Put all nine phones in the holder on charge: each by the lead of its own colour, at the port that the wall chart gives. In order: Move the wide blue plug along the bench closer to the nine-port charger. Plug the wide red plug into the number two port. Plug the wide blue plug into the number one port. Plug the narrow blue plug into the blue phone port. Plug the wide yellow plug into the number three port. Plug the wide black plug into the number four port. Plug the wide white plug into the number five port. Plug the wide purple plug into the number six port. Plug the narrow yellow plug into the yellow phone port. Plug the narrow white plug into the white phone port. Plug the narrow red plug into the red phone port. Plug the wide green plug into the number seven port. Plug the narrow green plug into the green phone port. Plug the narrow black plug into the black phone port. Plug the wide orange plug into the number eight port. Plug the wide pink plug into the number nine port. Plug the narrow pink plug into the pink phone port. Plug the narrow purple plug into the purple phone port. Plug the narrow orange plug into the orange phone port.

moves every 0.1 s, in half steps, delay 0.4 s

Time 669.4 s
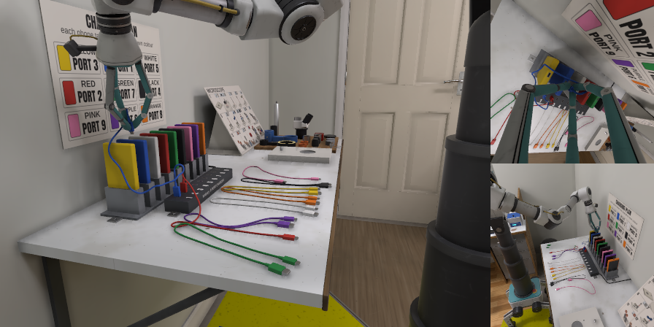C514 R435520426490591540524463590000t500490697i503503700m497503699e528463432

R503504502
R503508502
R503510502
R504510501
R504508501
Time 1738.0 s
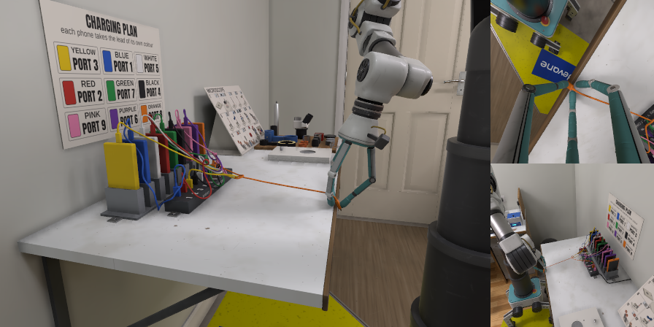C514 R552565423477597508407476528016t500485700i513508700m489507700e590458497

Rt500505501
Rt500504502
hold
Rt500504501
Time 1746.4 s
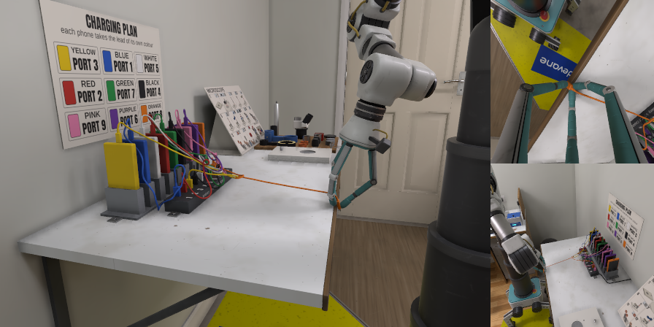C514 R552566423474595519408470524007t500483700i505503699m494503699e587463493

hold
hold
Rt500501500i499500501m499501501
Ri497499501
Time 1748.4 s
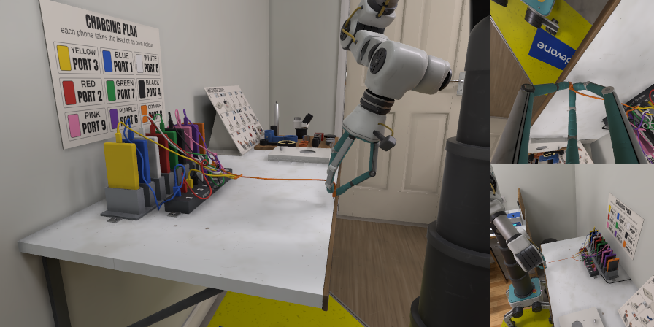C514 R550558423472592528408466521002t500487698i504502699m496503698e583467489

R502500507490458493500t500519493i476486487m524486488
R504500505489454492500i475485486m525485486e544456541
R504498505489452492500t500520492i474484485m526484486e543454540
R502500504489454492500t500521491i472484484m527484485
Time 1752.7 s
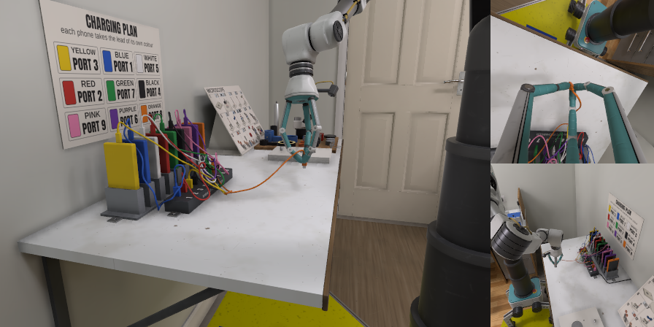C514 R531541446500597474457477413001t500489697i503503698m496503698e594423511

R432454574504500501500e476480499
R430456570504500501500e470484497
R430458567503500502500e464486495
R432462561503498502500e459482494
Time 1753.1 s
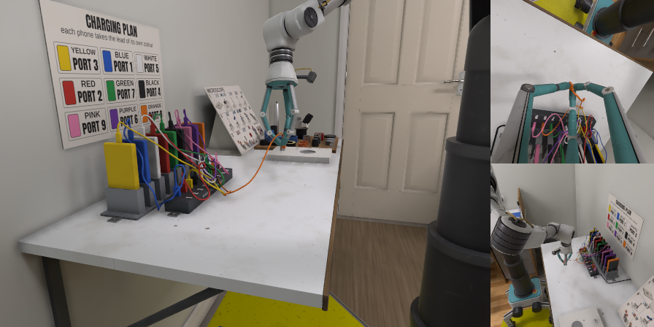C514 R520534457499597475458477412001t500489697i503503698m496503698e593418511

R432468557503498502500
R433472553
R432474551503500502500
R433474550
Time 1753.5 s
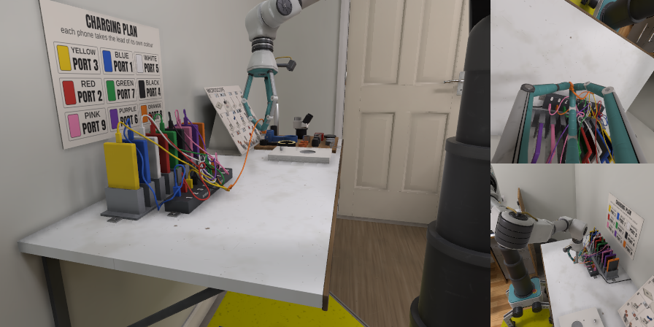C514 R506525471498597477459478412001t500489697i503503698m496503698e588415511

R431476549
R433476550503498502500
R430476547e436496479
R429478545e431498476
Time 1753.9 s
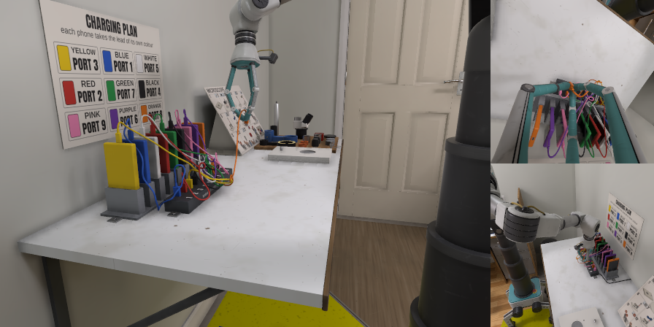C514 R494521480498598478459479411001t500489697i503503698m496503698e581413509

R428480543503500502500e426500472
R434488535e430502470
R438492529
R443498522
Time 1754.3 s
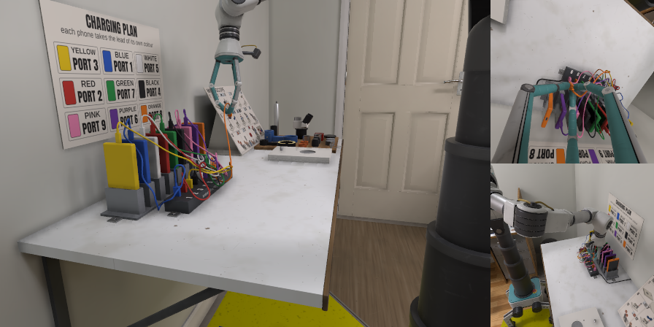C514 R482516489497598479460480411001t500489697i503503698m496503698e571413507

R444502518
R444504515502500501500
R444506515
R449508514
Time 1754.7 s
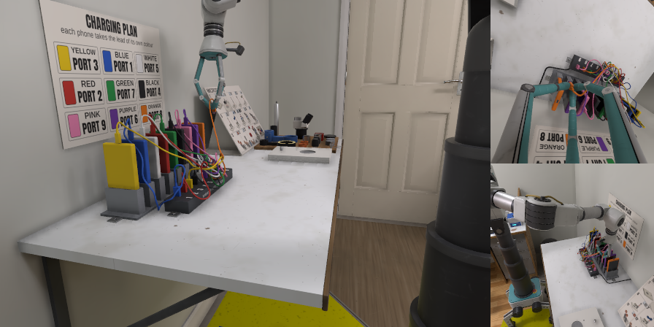C514 R471515494497598480460480410001t500489697i503503698m496503698e561413502

R455512514
R471522508
R488526503502500501500
R497520500
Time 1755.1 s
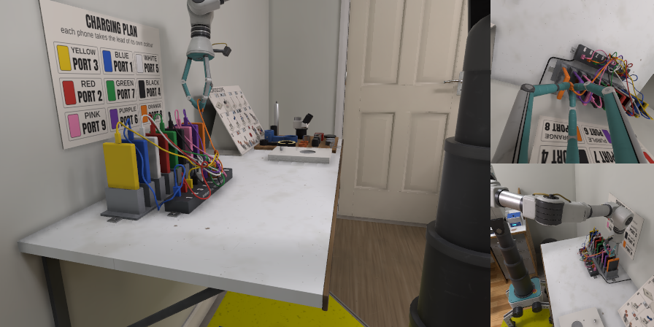C514 R461515497497598480461480410001t500489697i503503698m496503698e550416496

hold
hold
hold
hold
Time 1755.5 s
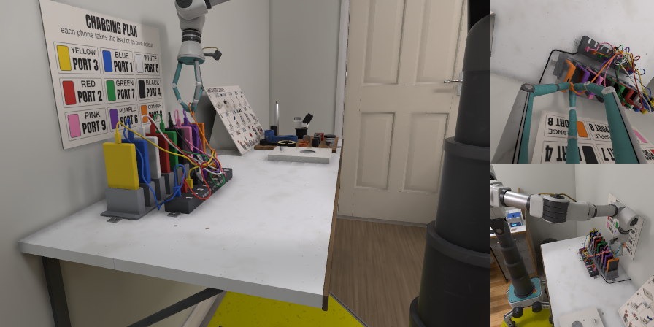C514 R456519499497598480460480410001t500489697i503503698m496503698e545419491

hold
hold
hold
hold
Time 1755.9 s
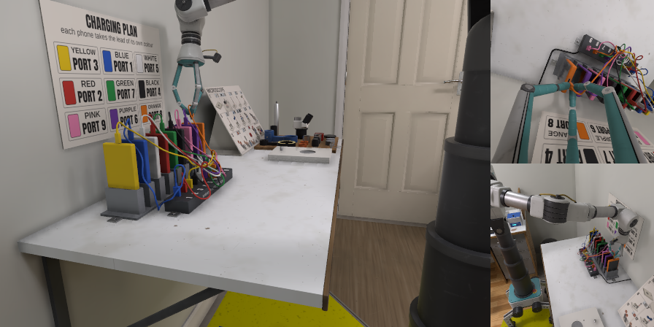C514 R455520499496598481461481410001t500489697i503503698m496503698e545420491

R506498499
hold
hold
hold
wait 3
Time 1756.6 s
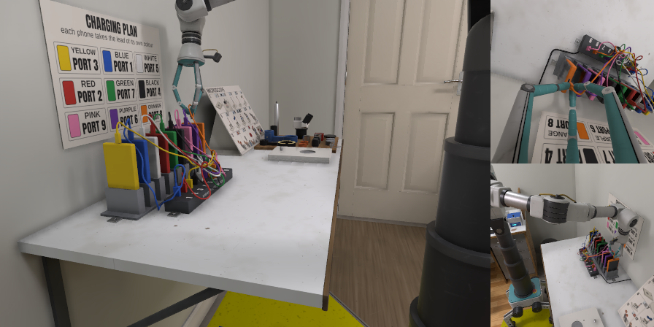C514 R456519499496598481461481410001t500489697i503503698m496503698e545419492

R503506500501498496500
R501512498502496491500
R500516497503496490500
R500516497503496490500
R504510498503498492500
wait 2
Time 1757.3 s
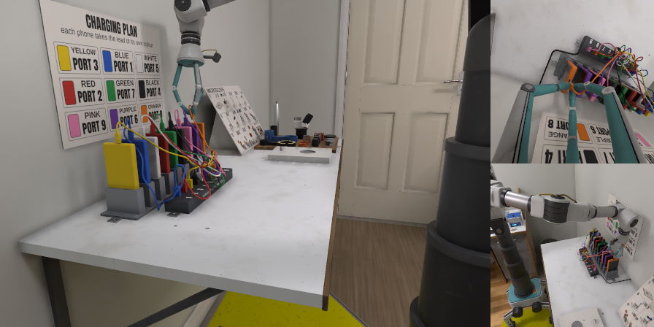C514 R456520499499598481461482410001t500489697i503503698m496503698e542421488

R506500499
hold
hold
hold
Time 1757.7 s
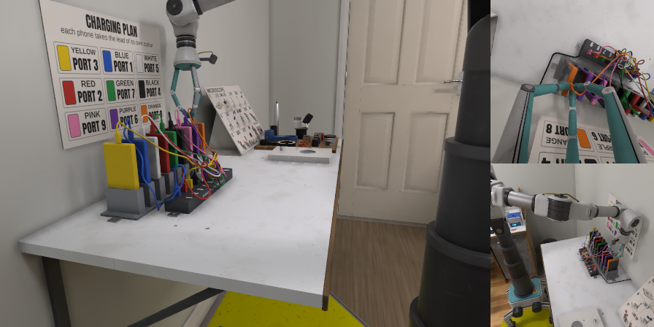C514 R456522499504598482462485409001t500489697i503503698m496503698e539422485

R506500499
hold
R506502499
hold
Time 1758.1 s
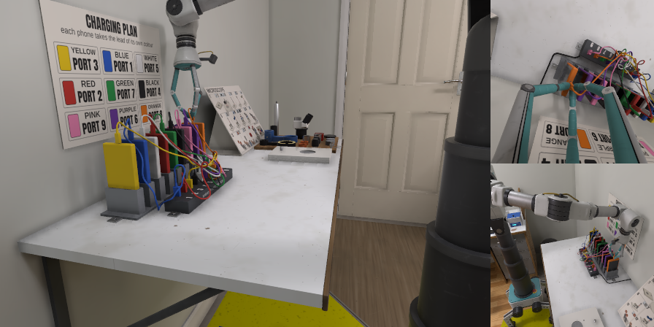C514 R456522499504598482462485409001t500489697i503503698m496503698e539422485

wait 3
R507502498
R507504498
hold
Rt500528488i464478477m536478478
Rt500532485i460476473m540476473
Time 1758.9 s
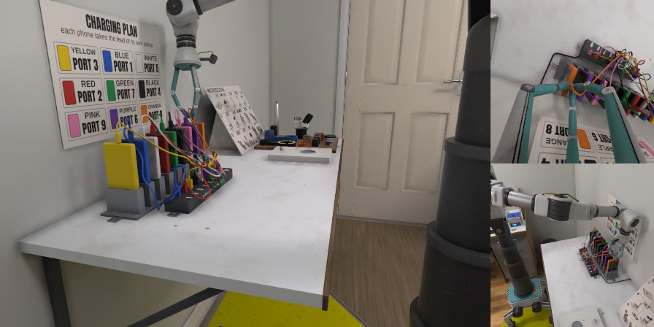C514 R456522499504598482462485409001t500489697i503503698m496503698e539422485

Rt500535483i456473469m544473469
R506504499500498500500
R506506499500496500500
R506510499498492499500
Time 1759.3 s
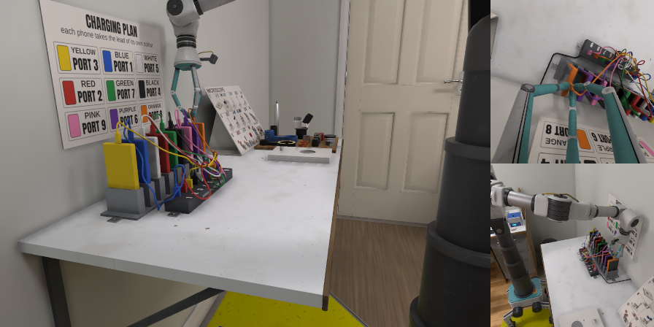C514 R456522499504598483462485409000t500489697i503503698m496503698e539422486

R506512499498490499500
R506514499497490498500
R507514500497498500500m544473469
R507514500498506503500e495504494
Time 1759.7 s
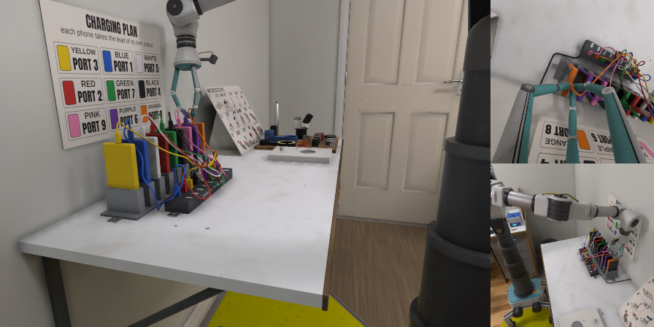C514 R456522499504598483464485408000t500490697i503503698m496503698e538422485

R510512500501514506500
R510512500504518505500
R508512499506518502500
R504512498504512498500
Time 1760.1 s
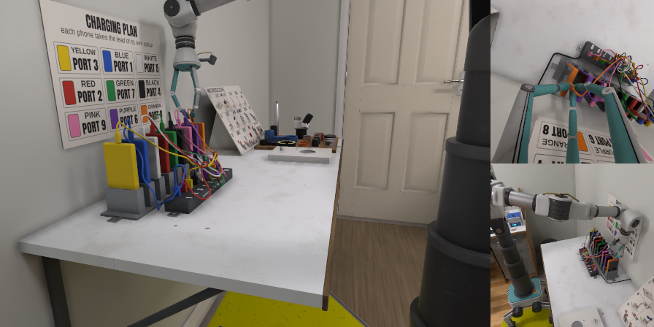C514 R456523498505598481466484407000t500491696i502504698m496504698e537423484

R503512500502502497500
R503512500498494496500
R504512501497490498500
R507512500496492499500i456472468
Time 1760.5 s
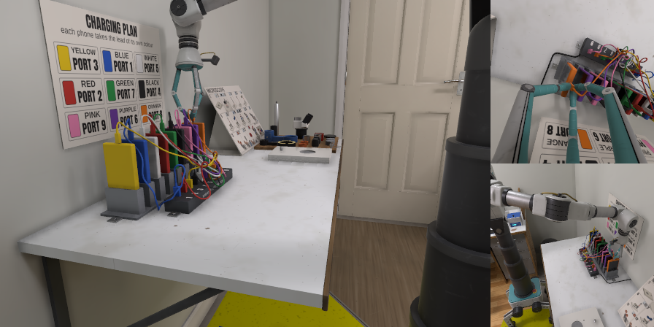C514 R456523498501599484457486411000t500491696i502504698m496504698e541421487

R507512500497494500500
hold
hold
hold
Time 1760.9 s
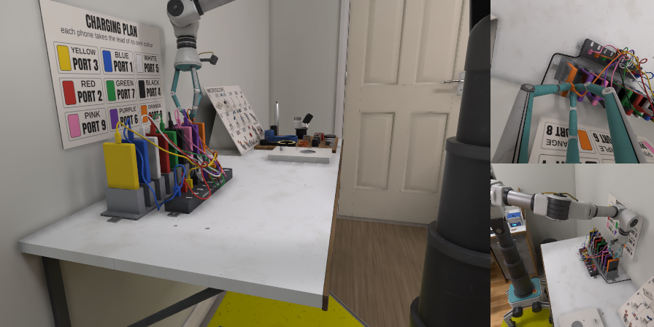C514 R456523498503599483461486409000t500491696i503504698m496505698e538422485

R505512504498496499500
R505512506498492499500
R504514505497490498500
R505514504497490498500
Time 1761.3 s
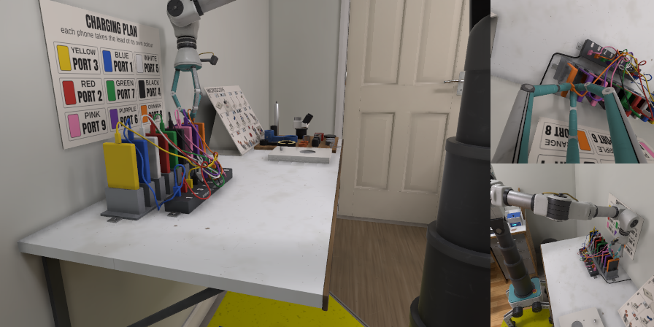C514 R456523498503598483462486409000t500492695i503504698m496505698e539422485

R506514502497498500500
R508514503498506503500
R510512503501514506500
R512508501505518504500
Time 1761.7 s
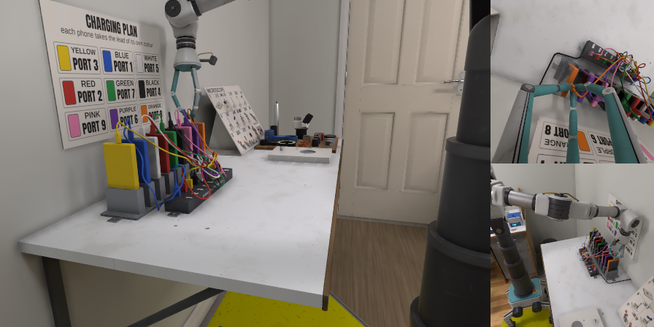C514 R456523499505598482467485407000t500492695i503505698m497505698e536423482

R510508500507518500500
hold
R504508501502502497500
R506508502500494497500
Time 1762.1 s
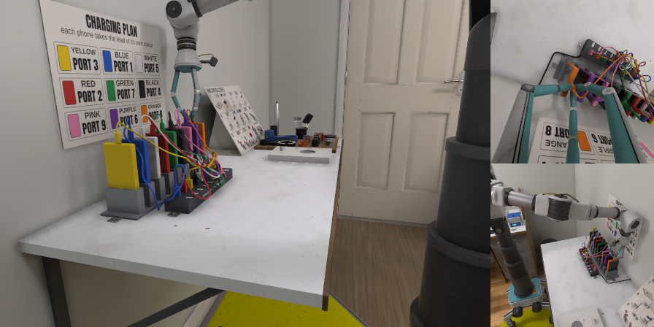C514 R456524499502598482462484409000t500492695i502505698m496505698e539423485

R506508502497490498500
R508508503496492499500
hold
hold
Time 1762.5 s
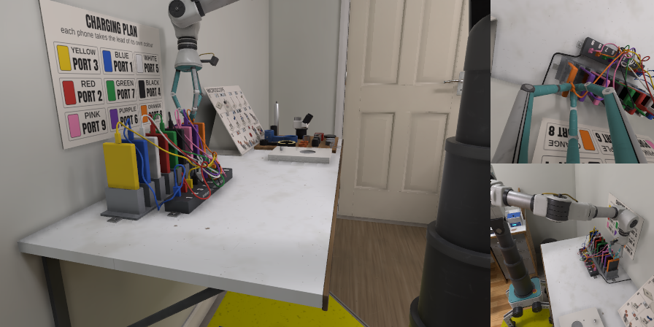C514 R456524499503599484458487410000t500492695i503505699m497505698e539422486

hold
R507512500500496500500
R507514500500492497500
R506516502498488499500
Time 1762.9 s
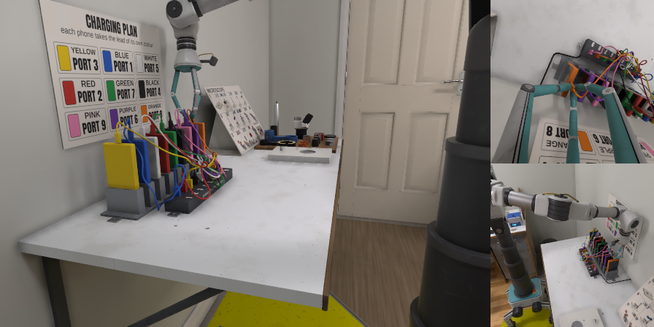C514 R456524499503598482462485409000t500492695i503505699m497505698e538423484

R508518503497490498500
R508518503497498500500
R510516503499508502500
R512514501502514504500t500531486e512496517
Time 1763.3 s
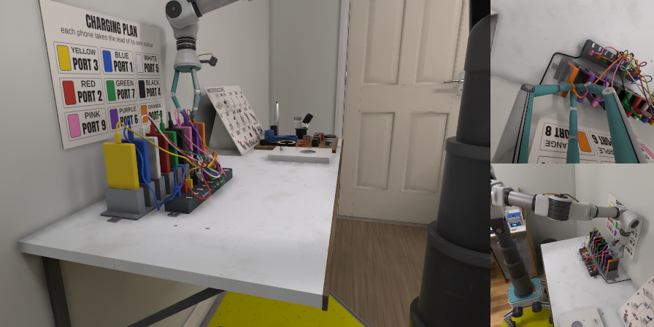C514 R456524499505598482466485407000t500492695i503505698m497505698e536424482

R513514500505518504500
R511514498506516502500
R508516499506512499500
R507516500502502497500
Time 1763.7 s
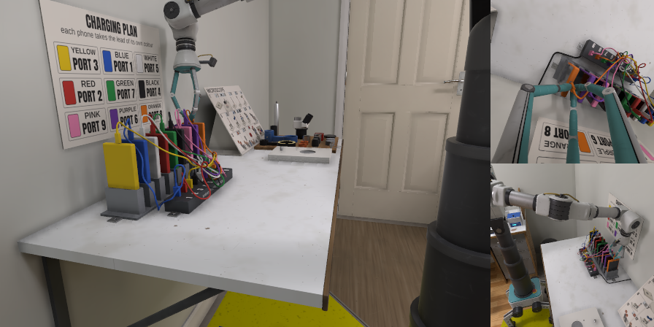C514 R456524499503598482464484408000t500493695i503505698m497505698e537424483

R507516500498494496500
R509516502497490498500
R509516502496492499500
hold
